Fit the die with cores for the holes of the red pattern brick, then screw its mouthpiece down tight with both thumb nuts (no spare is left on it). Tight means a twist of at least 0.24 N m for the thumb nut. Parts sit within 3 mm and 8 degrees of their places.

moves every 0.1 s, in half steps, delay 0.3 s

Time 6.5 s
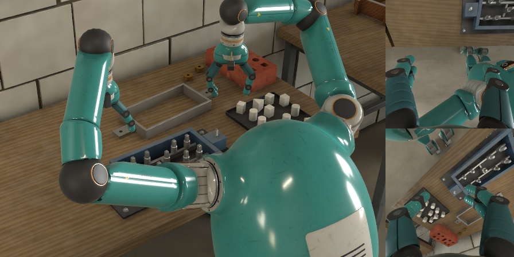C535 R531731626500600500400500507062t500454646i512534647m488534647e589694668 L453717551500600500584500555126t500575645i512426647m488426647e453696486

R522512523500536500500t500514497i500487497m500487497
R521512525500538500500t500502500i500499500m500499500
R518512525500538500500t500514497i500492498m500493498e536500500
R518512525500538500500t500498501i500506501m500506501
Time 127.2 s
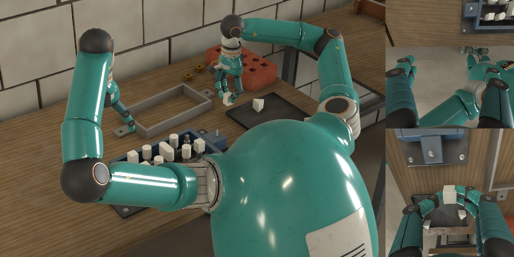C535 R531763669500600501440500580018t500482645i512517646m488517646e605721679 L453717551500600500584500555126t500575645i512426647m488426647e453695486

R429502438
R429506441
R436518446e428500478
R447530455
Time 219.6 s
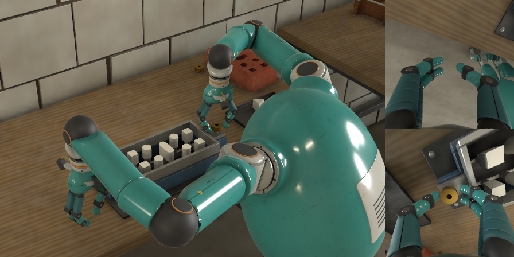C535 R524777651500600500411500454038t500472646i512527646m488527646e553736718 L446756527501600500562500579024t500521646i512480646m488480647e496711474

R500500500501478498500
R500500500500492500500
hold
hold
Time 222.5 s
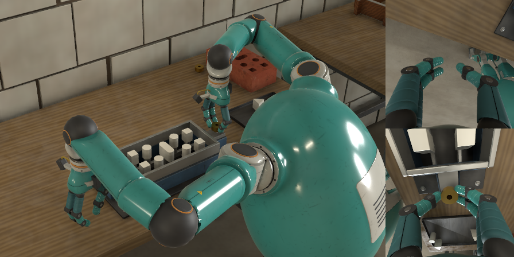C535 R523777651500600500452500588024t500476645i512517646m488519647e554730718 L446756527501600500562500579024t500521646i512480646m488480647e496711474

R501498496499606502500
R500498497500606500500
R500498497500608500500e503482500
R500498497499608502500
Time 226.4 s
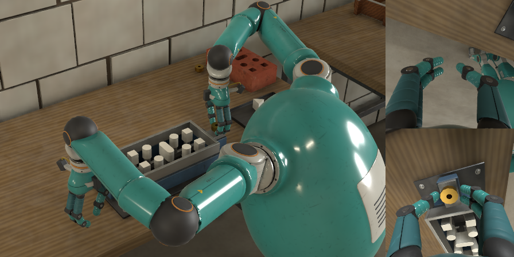C535 R524778651501600500550499414039t500472645i512527647m488528647e557719718 L446757527501600499562500578024t500521646i512480646m488480647e496711474

R502502501501392498500e497508500
R500500500502394501500
R500500500502394501500
R503500500500394500500
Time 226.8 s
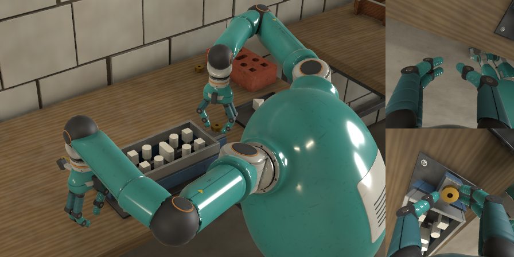C535 R524777651500600500597500476039t500472645i512527647m488528647e556722718 L446756527501600500562500579024t500521646i512480646m488480647e496710474

R501500498500394500500
R500500500500394500500e496508499
R500500500500394500500
R500498500500392500500
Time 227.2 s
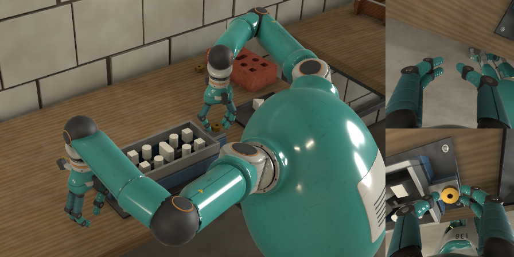C535 R524777651500600500580500560039t500472645i512527647m488528647e555725718 L446756527501600500562500579024t500521646i512480646m488480647e496710474

R500498500502392501500
R499500502502394501500e497510497
R500500500500394500500
R498500499500394500500
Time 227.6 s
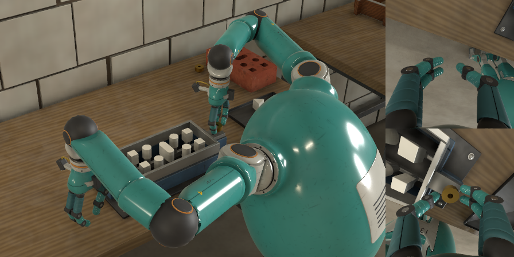C535 R524777651499600500513500599039t500472645i512527647m488528647e555728718 L446756527501600500562500579024t500521646i512480646m488480647e496711474

R500502500501394498500
R500500500501394498500e496510499
R500500500500392500500
R500502500500392500500
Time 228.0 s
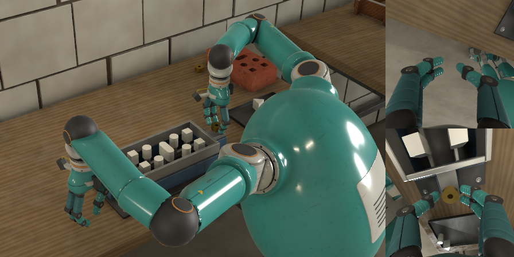C535 R524777651499600500447500585039t500472645i512527647m488528647e554730718 L446756527501600500562500579024t500521646i512480646m488480647e496711474

R500502500500394500500
R500500500500394500500e498510499
R500500503500394500500
R500500500502394501500
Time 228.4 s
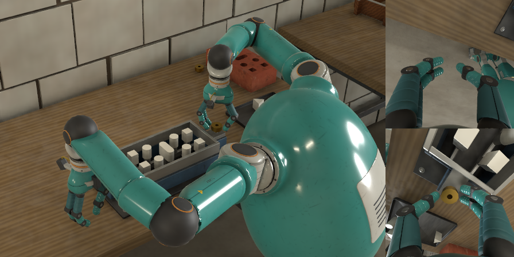C535 R524777651500600500402500521039t500472645i512527647m488528647e553733718 L446756527501600500562500579024t500521646i512480646m488480647e496711474

R500500500500398500500
R500500500500422500500
R500500500500450500500
R500500500500476500500
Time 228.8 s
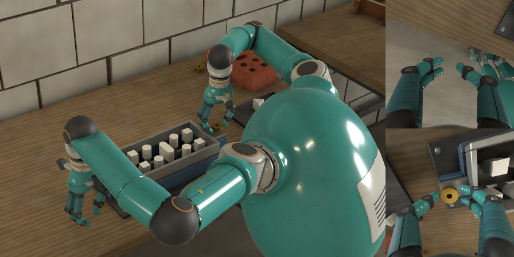C535 R524777651499600500421499438039t500472645i512527647m488528647e553737718 L446756527501600500562500579024t500521646i512480646m488480647e496710474

hold
hold
Rt500504500i500496500m500496500
Ri500495500m500495500
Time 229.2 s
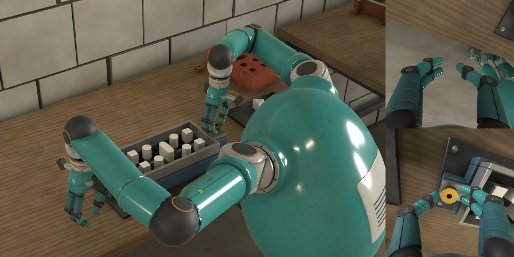C535 R524777651500600500445499417039t500472645i512527647m488528647e553738717 L446756527501600500562500579024t500521646i512480646m488480647e496710474

Rt500504500i500495500m500495500
Rt500504500i500495500m500495500
Rt500499500i500495500m500495500
Rt500499500i500495500m500495500
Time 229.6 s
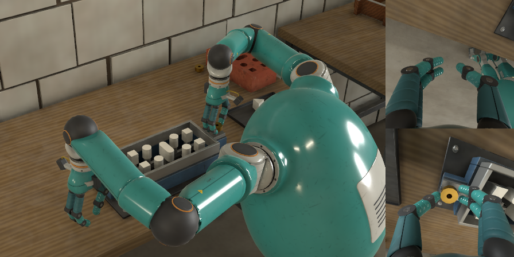C535 R524777651500600500445499417031t500475645i512523647m488523647e553738717 L446756527501600500562500579024t500521646i512480646m488480647e496710474

Ri500499500m500495500
Rm500495500
R500500500500502500500t500502499i500498499m500499499
R500500500500518500500t500505499i500495499m500497499
R502500501500540500500t500506498i500494498m500496498e502488501
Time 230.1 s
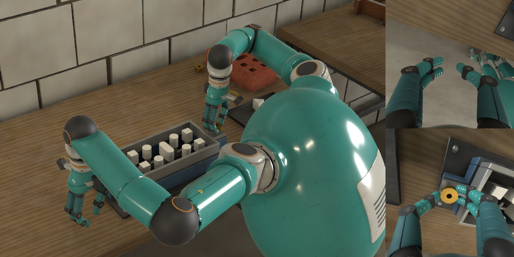C535 R524777651500600500445499417027t500474645i512520647m488518647e553738717 L446756527501600500562500579024t500521646i512480646m488480647e496710474

R502500501500568500500t500506499
R501500498500592500500t500506498m500495498
R501500498500604500500
R501500498500606500500t500506498i500494498e503482500
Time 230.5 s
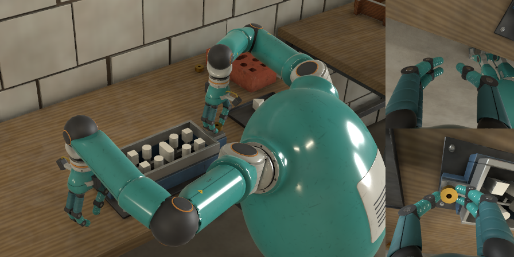C535 R524777651500600500433499426026t500475645i512519647m488518647e553737718 L446756527501600500562500579024t500521646i512480646m488480647e496711474

R501500498500608500500t500507498i500493498m500494498
R501500498500606500500t500508498m500493498
R500500497497606500500i500492498
R500498497497608500500t500508498m500492498e504482501
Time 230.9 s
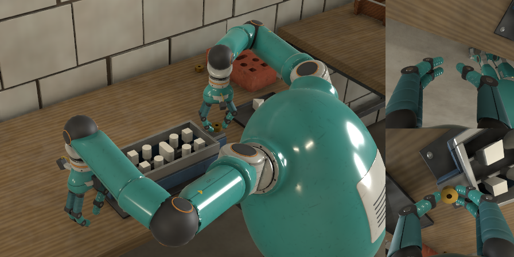C535 R524777651499600501400499499025t500476645i512519646m488518646e553733718 L446756527501600500562500579024t500521646i512480646m488480647e496710474

R500498497500606500500
R500500497500606500500
R500500497499608502500
R500500497499608502500e504484501
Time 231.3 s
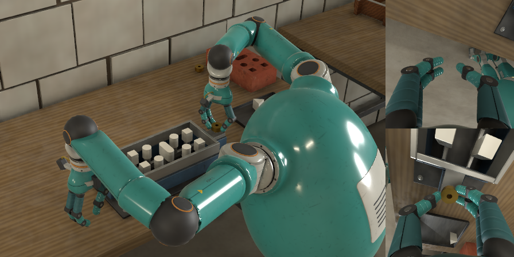C535 R524777651500600500423500563025t500476645i512519647m488518646e554731718 L446756528501600500562500578024t500521646i512480646m488480647e496711474

R500500497500606500500
R500500497500606500500
R500500497497606500500
R498500499499608502500e504484501
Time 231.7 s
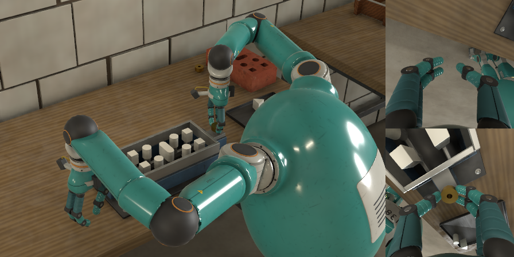C535 R524777651500600501501499600024t500476645i512519647m488518647e555727718 L446756527501600500562500579024t500521646i512480646m488480647e496711474

R498500499499608502500
R498500499500606500500t500506499i500493498m500493498
R498500499500606500500t500507498i500492497m500493497
R498500499499608502500t500507498i500493498m500494498e504482498
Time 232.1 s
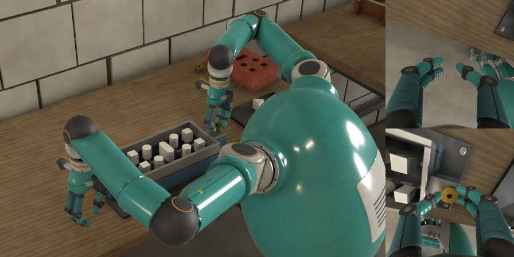C535 R524777651500600500564500577024t500476645i512519647m488518647e555725718 L446756527501600500562500579024t500521646i512480646m488480647e496711474

R498498499499608502500t500508498i500492498m500493498
R498498499500606500500t500508497
R497500500498606499500t500507498i500493498m500494498
R497498500499606502500t500505498i500494498m500495498
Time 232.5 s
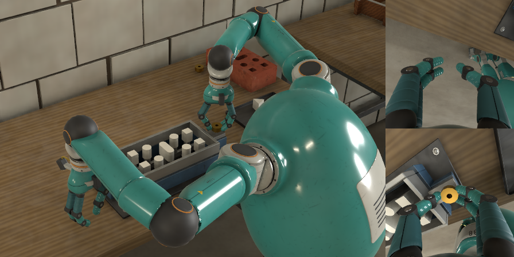C535 R524777651499600500600501498025t500476645i512519647m488517646e556721718 L446756527501600500562500579024t500521646i512480646m488480647e496711474

R499498502500608500500t500506498e506482499
R499498502500606500500t500507498i500493498m500494498
R499498502500608500500t500508498m500493498
R500500500500602500500t500509497i500492497
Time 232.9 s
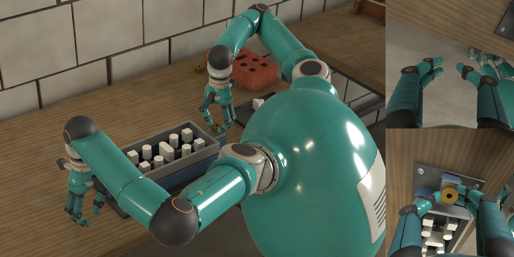C535 R524777651500600500576500435025t500476645i512519647m488517647e556720718 L446756527501600500562500579024t500521646i512480646m488480647e496711474

R500498500500578500500t500505498i500494498m500495498
R500498500500548500500
R500498500500524500500
hold
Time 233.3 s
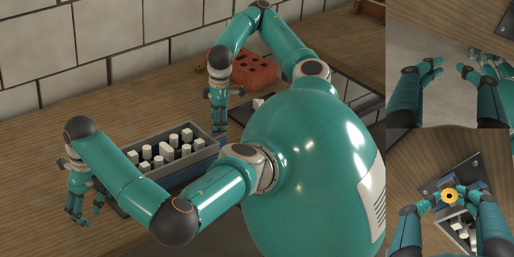C535 R524777651500600500508500400024t500476645i512519647m488517647e557717718 L446756527501600500562500579024t500521646i512480646m488480647e496711474

hold
hold
hold
hold
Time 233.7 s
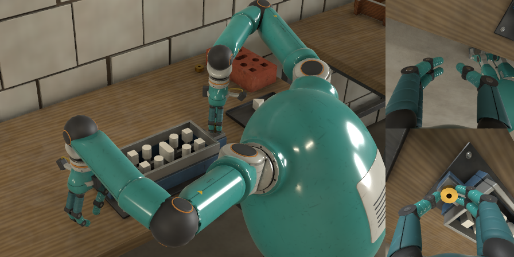C535 R524777651500600500485500401025t500476645i512519647m488517646e557717718 L446756527501600500562500579024t500521646i512480646m488480647e496711474

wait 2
Rt500503499i500497499m500498499
R502500501500496500500t500501500i500499500m500500501
R502500501500482500500t500498500i500502500m500501500e503494500
R500500500500462500500t500497500i500503500m500503500
R500500500500432500500t500496500i500504500m500504500
R502500501500406500500t500496500i500507500m500508500
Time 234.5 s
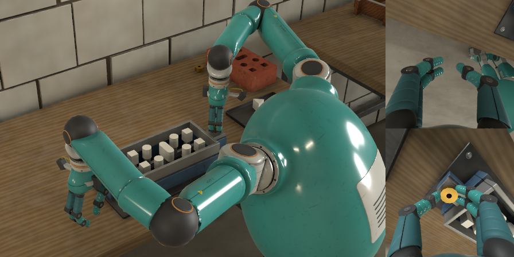C535 R524777651500600500486500401026t500475645i512519647m488518647e557717718 L446756527501600500562500579024t500521646i512480646m488480647e496711474

R500500500500396500500t500499500
R501500498500394500500e496510499
R501500498502394501500
R500500500502392501500m500501500
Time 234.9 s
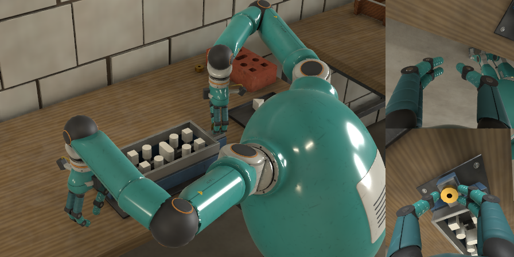C535 R524777651500600500532500405035t500471645i512524647m488522647e557718718 L446756527501600500562500579024t500521646i512480646m488480647e496711474

R500500500500394500500
R500500500501394498500e497508500
R500500500500394500500
R500500500500392500500
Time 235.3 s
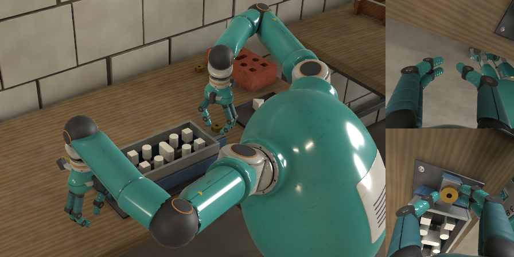C535 R524777651499600500590501457039t500471645i512528647m488527647e556721718 L446756527501600500562500579024t500521646i512480646m488480647e496711474

R500502500500392500500
R498498499502394501500
R500500500502394501500e496508499
R503500500500392500500
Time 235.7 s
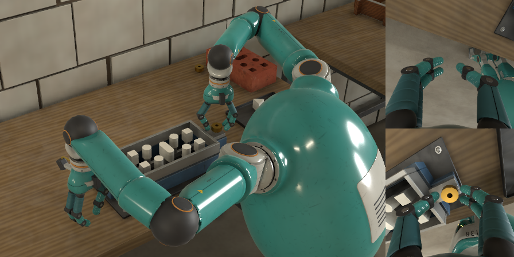C535 R524777651500600500594500534039t500471645i512528647m488527647e556724718 L446756527501600500562500579024t500521646i512480646m488480647e496710474

R502500501500394500500
R500500500500394500500
R500502500501394498500e496510499
R500502500500392500500
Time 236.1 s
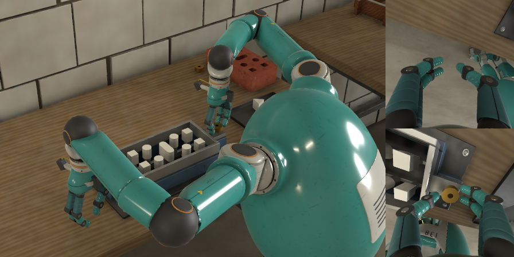C535 R524777651500600500542500591039t500471645i512528647m488527647e555726718 L446756527501600500562500579024t500521646i512480646m488480647e496711474

R500500500500392500500
R500500500500394500500
R497500500502394501500e496510499
R500500500502394501500
